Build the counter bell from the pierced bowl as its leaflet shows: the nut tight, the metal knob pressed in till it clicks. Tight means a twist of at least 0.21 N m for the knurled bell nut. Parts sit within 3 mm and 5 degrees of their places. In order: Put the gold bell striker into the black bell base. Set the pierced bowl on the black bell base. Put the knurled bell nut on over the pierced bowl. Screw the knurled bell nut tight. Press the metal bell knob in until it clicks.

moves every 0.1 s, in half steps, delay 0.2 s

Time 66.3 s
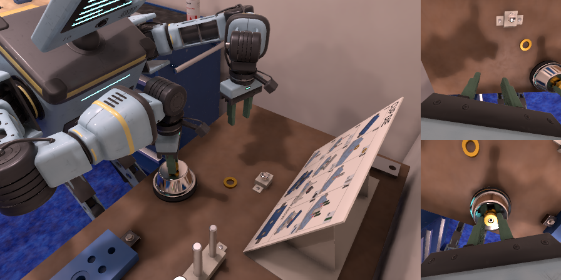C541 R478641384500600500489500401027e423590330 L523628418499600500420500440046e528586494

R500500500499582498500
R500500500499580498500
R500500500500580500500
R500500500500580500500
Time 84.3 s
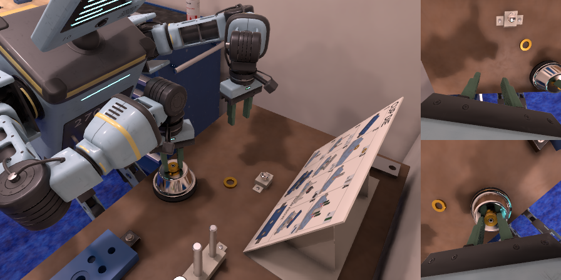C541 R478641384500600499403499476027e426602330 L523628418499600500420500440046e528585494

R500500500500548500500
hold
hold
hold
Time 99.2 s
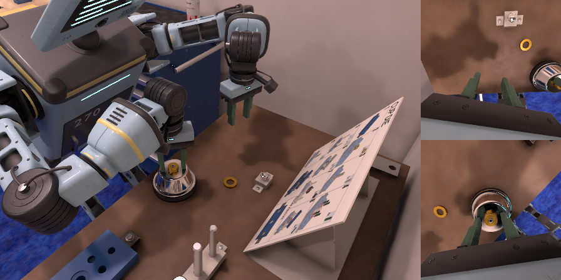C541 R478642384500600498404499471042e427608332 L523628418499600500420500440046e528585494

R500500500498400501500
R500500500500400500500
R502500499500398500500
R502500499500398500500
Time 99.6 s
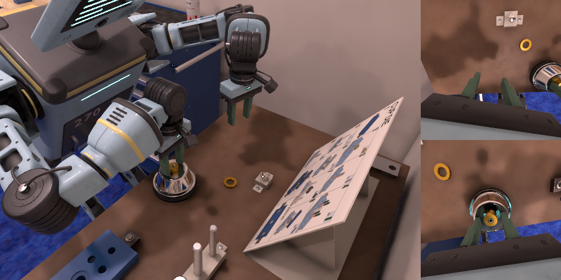C541 R478642384500600498450498414042e427608332 L523628418499600500420500440046e528585494

R500500500501400502500
R500500500501400502500
R500500500500400500500
R498500501500398500500
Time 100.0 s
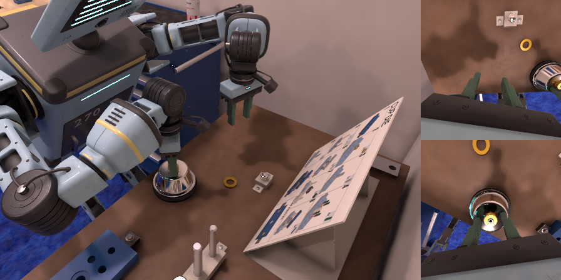C541 R478641384501600499522499402042e427608331 L523628418499600500420500440046e528585494

R498502501500398500500
R500502500501400502500
R500500500500426500500
R500500500500464500500
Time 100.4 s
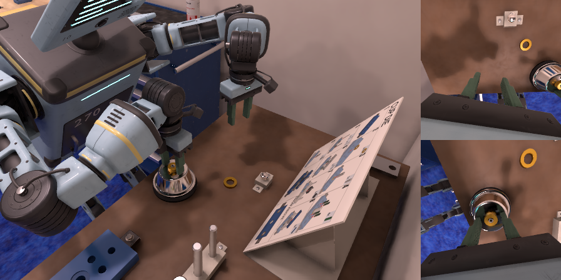C541 R478642384501600500583499444042e426609331 L523628418499600500420500440046e528585494

R500500500
hold
hold
R500500500500502500493
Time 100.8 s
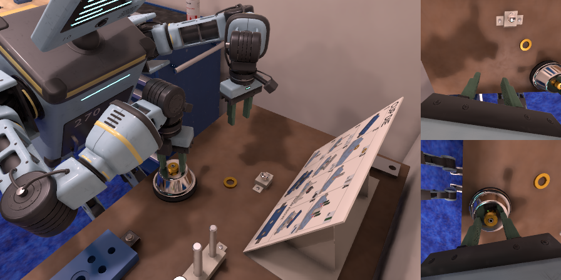C541 R478642384501600500597499475042e426609331 L523628418499600500420500440046e528585494

hold
R500500500500500500493
hold
R500500500500500500493
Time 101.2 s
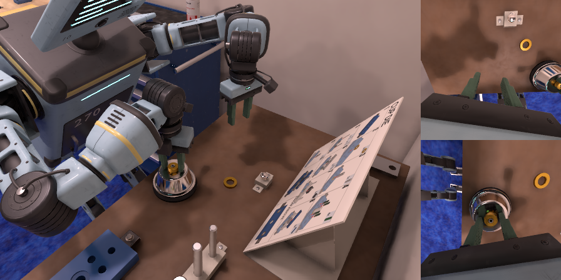C541 R478642384501600500597499474030e426609331 L523628418499600500420500440046e528585494

hold
R500500500500500500493
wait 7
R500500500500508500500
R500500500500536500500
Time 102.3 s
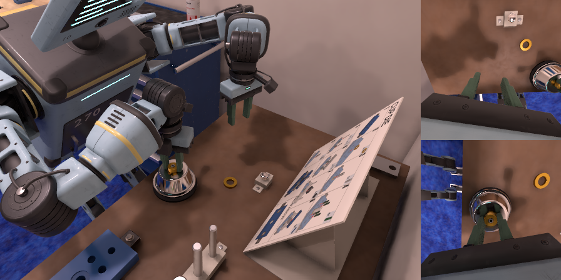C541 R478642384501600500597499474026e426609331 L523628418499600500420500440046e528585494

R500500500500564500500
R500500500500578500500
R500500500500582500500
R500500500499582498500
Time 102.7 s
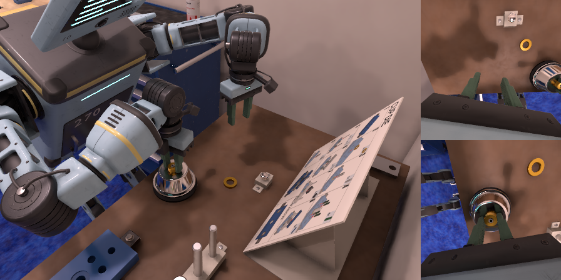C541 R478642384501600500583499445026e426609331 L523628418499600500420500440046e528585494

R500500500499580498500
R500500500500580500500
R500500500500580500500
R500500500499580498500
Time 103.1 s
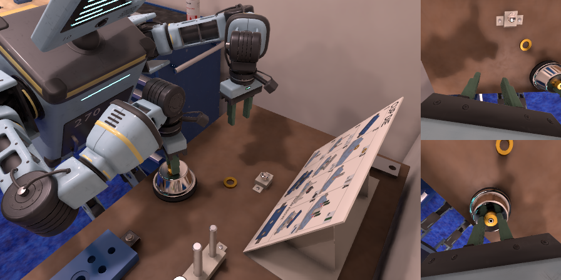C541 R478642384501600499538499407026e426609331 L523628418499600500420500440046e528585494

R500500500499582498500
R500500500500582500500
R500500500500580500500
R500500500500580500500
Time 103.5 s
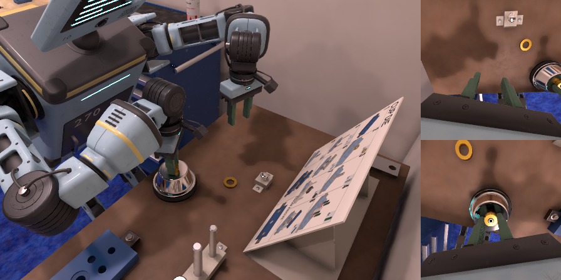C541 R478642384501600499479499402026e427609331 L523628418499600500420500440046e528585494

R500500500500580500500
R500500500499580498500
R500500500499582498500
R500500500500582500500
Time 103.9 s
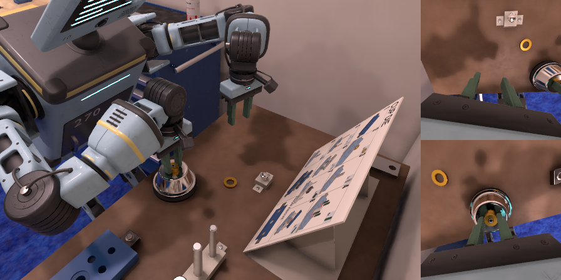C541 R478642384500600498428499431026e427610332 L523628418499600500420500440046e528585494

R500500500500580500500
R500500500500580500500
R500500500500580500500
R500500500500574500500
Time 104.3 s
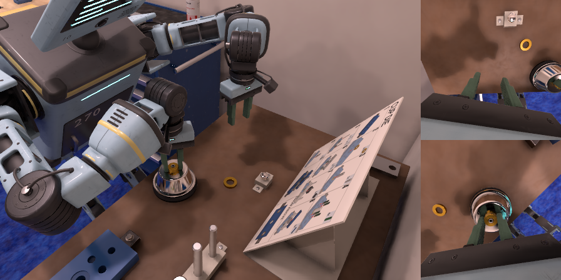C541 R478642384499600498401499484026e427610332 L523628418499600500420500440046e528585494

R500500500500544500500
hold
R500500500500502500500
hold
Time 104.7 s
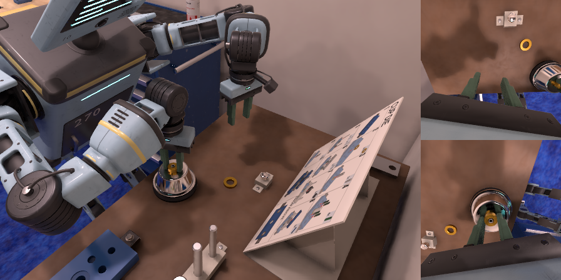C541 R478642384499600498403499526026e428610332 L523628418499600500420500440046e528585494

hold
R500500500500500500516
hold
hold
hold
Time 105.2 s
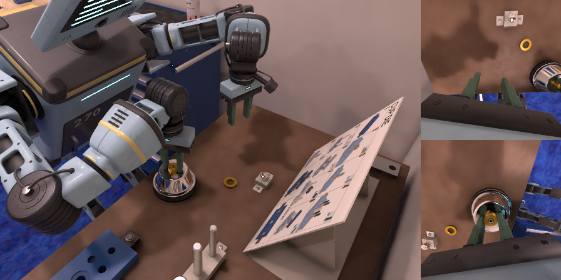C541 R478642384499600498403499526035e428610332 L523628418499600500420500440046e528585494

hold
R500500500500490500500
R500500500500454500500
R500500500500418500500
R500500500500402500500
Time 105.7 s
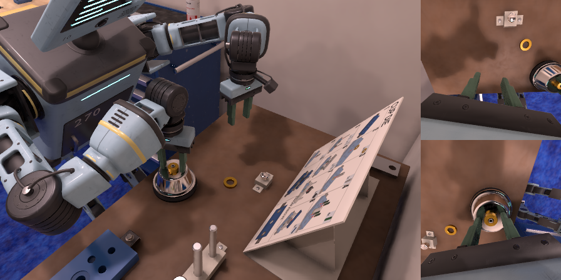C541 R478642384499600498403499523042e428610332 L523628418499600500420500440046e528585494

R499500498500400500500
R501500497500400500500
R502500499500400500500
R501500502498400501500
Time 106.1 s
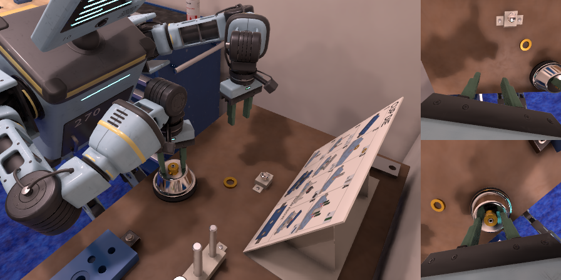C541 R478642384500600498409499459042e427610332 L523628418499600500420500440046e528585494

R501500502498398501500
R500500500501398502500
R500500500501400502500
R500500500500400500500
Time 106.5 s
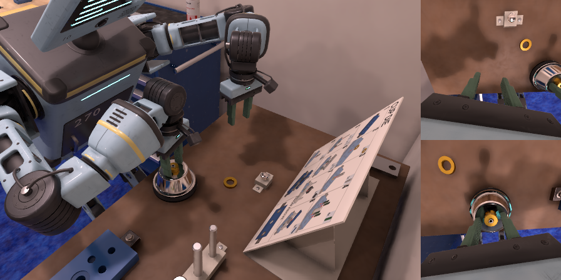C541 R478642384501600497461498408042e427610332 L523628418499600500420500440046e528585494

R500500500500398500500
R499500498500398500500
R500500500500400500500
R500500500500400500500
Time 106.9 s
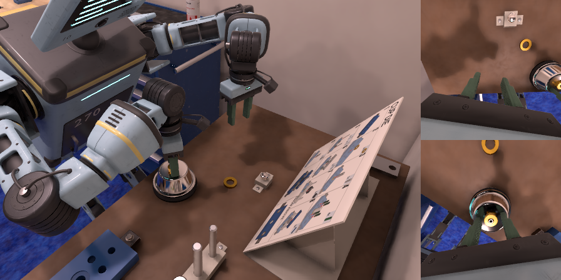C541 R478642384502600499535498406042e427610332 L523628418499600500420500440046e528585494

R500500500501398502500
R500500500501414502500
R501500502500454500500
hold
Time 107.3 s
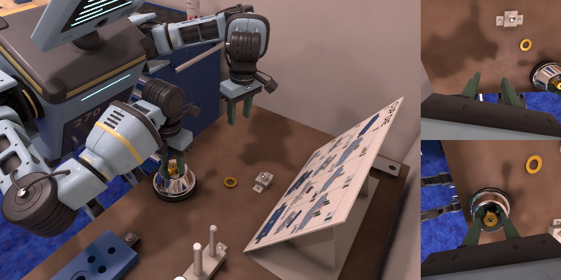C541 R478642384502600500589499455042e426610331 L523628418499600500420500440046e528585494

R500500500500498500500
hold
hold
hold
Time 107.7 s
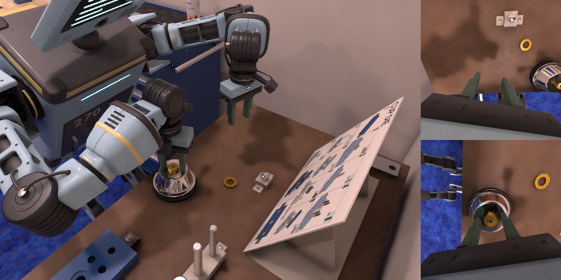C541 R478642384501600500597499475042e426610331 L523628418499600500420500440046e528585494

R500500500500500500493
hold
R500500500500500500493
hold
R500500500500500500493
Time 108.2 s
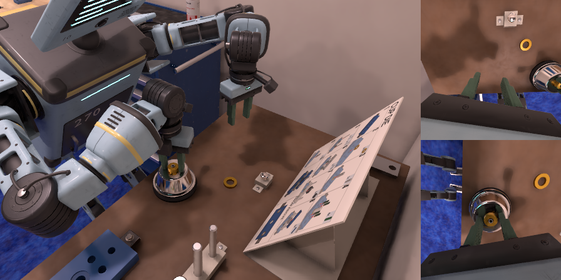C541 R478642384501600501597499474030e426610331 L523628418499600500420500440046e528585494

hold
hold
hold
R500500500500500500493
R500500500500500500504
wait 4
R500500500500514500500
R500500500500544500500
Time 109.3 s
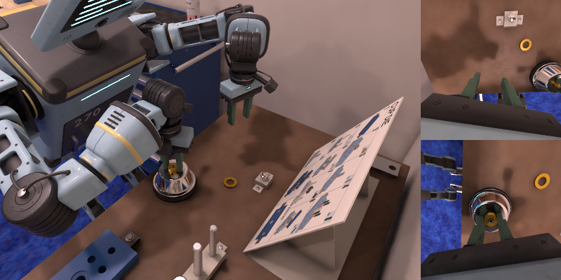C541 R478642384501600501597499474026e426610331 L523628418499600500420500440046e528585494

R500500500499568498500
R500500500499578498500
R500500500500580500500
R500500500500582500500
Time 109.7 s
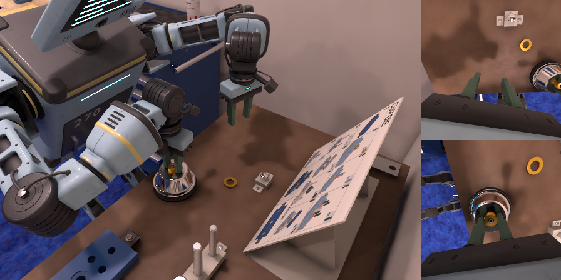C541 R478642384502600500582499442026e426610331 L523628418499600500420500440046e528585494

R500500500500582500500
R500500500499580498500
R500500500499580498500
R500500500500580500500
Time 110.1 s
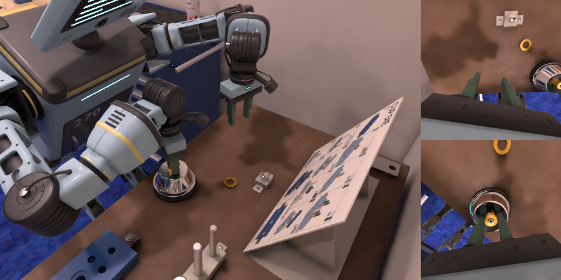C541 R478642384501600499534499406026e427610332 L523628418499600500420500440046e528585494

R500500500500580500500
R500500500500582500500
R500500500500582500500
R500500500500580500500
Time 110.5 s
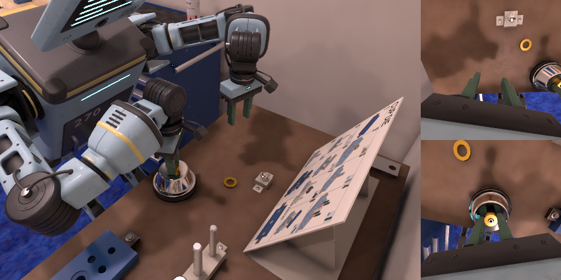C541 R478642384501600498476498403026e427610332 L523628418499600500420500440046e528585494

R500500500499580498500
R500500500499580498500
R500500500500580500500
R500500500500582500500
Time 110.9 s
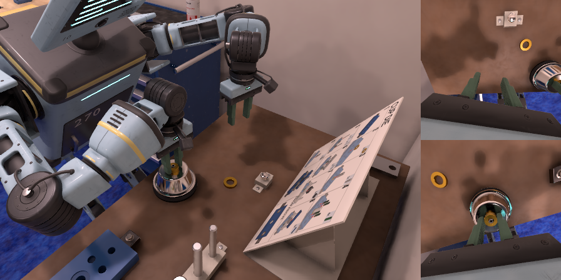C541 R478642384500600498426499433026e427611332 L523628418499600500420500440046e528585494

R500500500500476500500
R500500500500442500504
hold
hold
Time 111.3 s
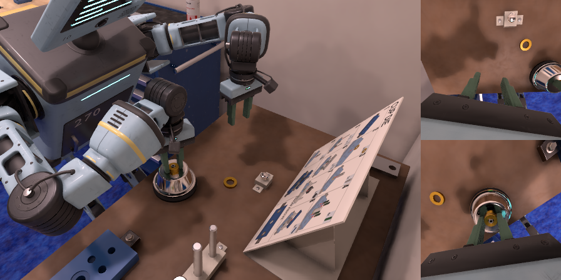C541 R478642384500600498415499447027e428611332 L523628418499600500420500440046e528585494

R500500500500498500504
R500500500500500500516
hold
hold
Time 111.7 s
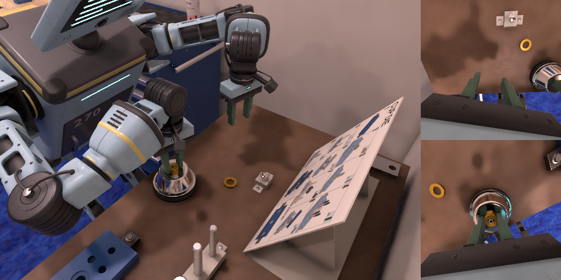C541 R478642384500600498418499442027e428611332 L523628418499600500420500440046e528585494

hold
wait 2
R500500500500484500500
R500500500500446500500
R500500500500412500500
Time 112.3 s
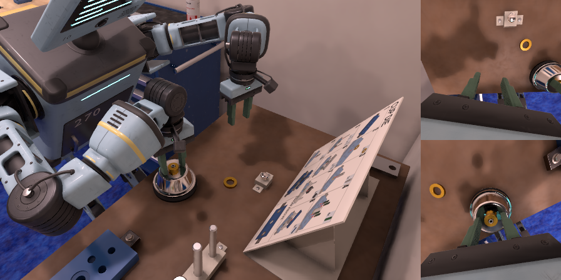C541 R478642384500600498419499442043e428611332 L523628418499600500420500440046e528585494

R500500500500400500500
R500500500500398500500
R500500500501400502500
R500500500501430502500
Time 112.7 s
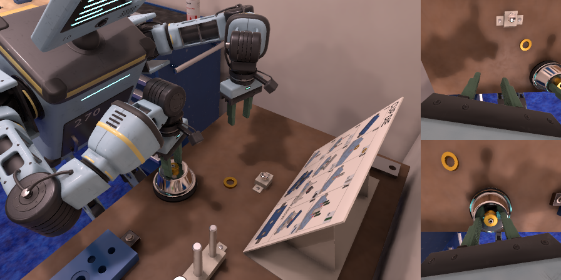C541 R478642384501600498468499405043e427611332 L523628418499600500420500440046e528585494

R502500499500470500500
hold
R500500500
hold
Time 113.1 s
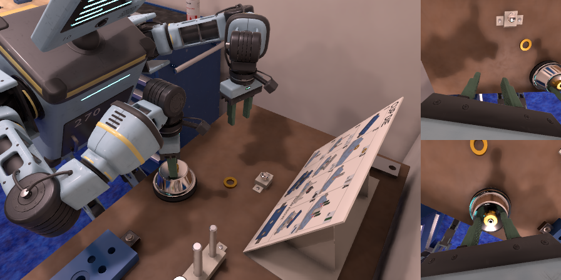C541 R479642384501600499509499400043e427611332 L523628418499600500420500440046e528585494

hold
R500500500500502500493
hold
R500500500500500500493
hold
R500500500500500500493
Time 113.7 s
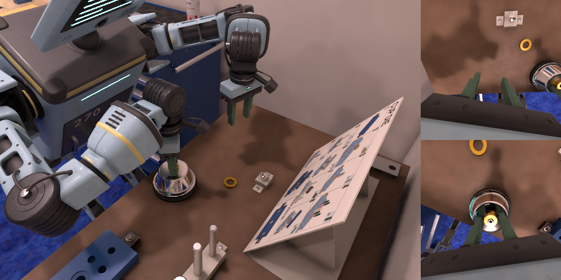C541 R478642384501600499508499400036e427611332 L523628418499600500420500440046e528585494

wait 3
R499500498500500500493
R499500498500500500504
hold
R500500500
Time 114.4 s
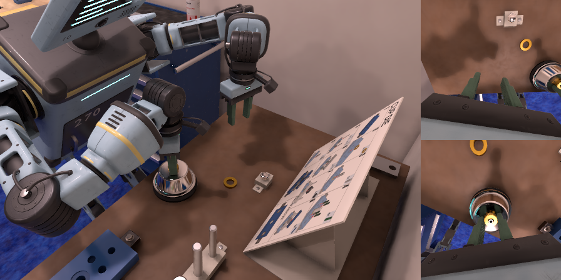C541 R478642384501600499509499400026e427611332 L523628418499600500420500440046e528585494

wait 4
R500500500500504500500
R500500500500512500500
R500500500500518500500
R500500500500522500500
R500500500500522500500
R500500500500518500500
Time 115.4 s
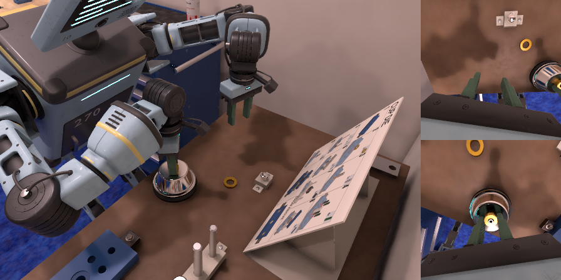C541 R478642384501600499502499400027e427611332 L523628418499600500420500440046e528585494

R500500500500514500500
R500500500500510500500
R500500500500508500500
R500500500500498500500
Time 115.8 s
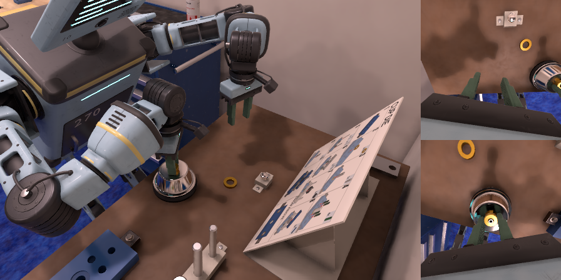C541 R478642384501600499489499401027e427611332 L523628418499600500420500440046e528585494

hold
hold
hold
hold
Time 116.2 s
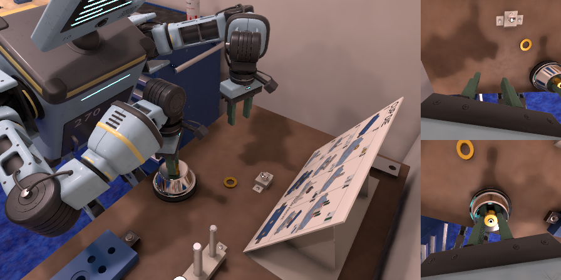C541 R478642384501600499488499401027e427611332 L523628418499600500420500440046e528585494

R500500500500500500515
hold
hold
hold
hold
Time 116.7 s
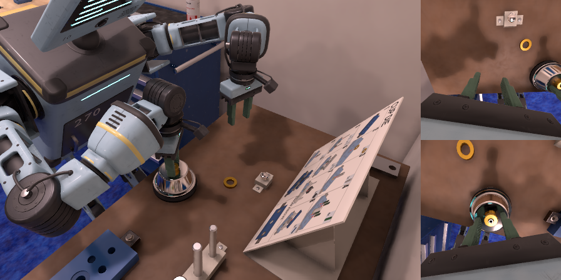C541 R478642384501600499488499401042e427611332 L523628418499600500420500440046e528585494

R500500500500484500500
R500500500500458500500
R500500500500462500500
hold
hold
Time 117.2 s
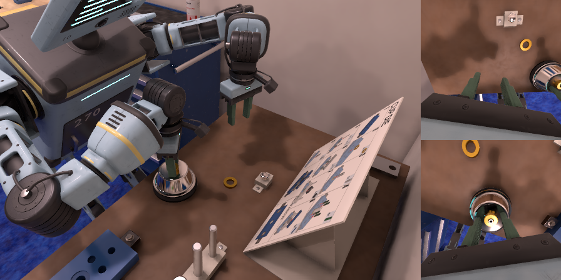C541 R478642384501600499502499400042e427611332 L523628418499600500420500440046e528585494

hold
hold
R500500500500500500460
R500500500500500500460
R500500500500500500466
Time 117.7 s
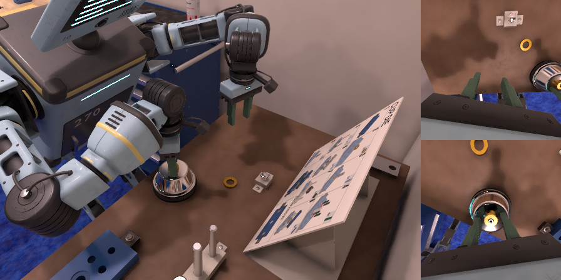C541 R478642384501600499509499400042e427611332 L523628418499600500420500440046e528585494

hold
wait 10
R500500500500504500500
R500500500500512500500
R500500500500518500500
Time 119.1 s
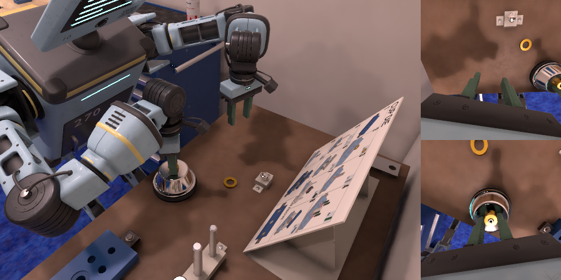C541 R478642384501600499509499400027e427611332 L523628418499600500420500440046e528585494

R500500500500522500500
R500500500500522500500
R500500500500522500500
R500500500500522500500
